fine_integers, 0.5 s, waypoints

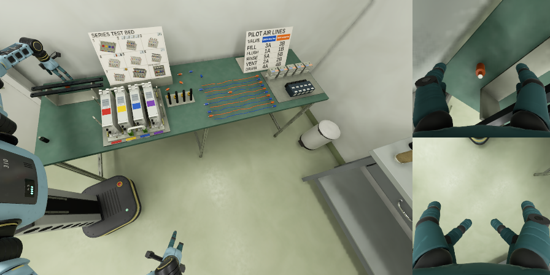R 489 -492 169, -6 6 -100, 74 68 0, 112, tips 19 -74 128, 19 73 128, -19 25 130, -19 -25 130. L 191 766 94, 0 0 -100, 58 -81 0, 112, tips 19 66 131, 19 -66 131, -19 -73 128, -19 73 128. Base. Camera 624 -381 966, 27 34 -90, 89 -45 9
48880,-49209,16888,-12310,-27986,-494,11170,1903,-7386,12798,1857,7328,12784,-1857,2526,13019,-1857,-2549,13049,19130,76609,9420,-29884,-9632,-13,11170,1868,6584,13117,1857,-6621,13081,-1857,-7325,12791,-1857,7321,12767,0,0,0

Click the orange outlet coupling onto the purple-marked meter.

48869,-49245,16872,-12309,-27985,-503,11170,1903,-7386,12798,1857,7328,12784,-1857,2526,13020,-1857,-2549,13049,19130,76609,6420,-29884,-9633,-14,9153,1868,5384,13117,1857,-5321,13081,-1857,-5425,13091,-1857,5421,13067,-23,7,0
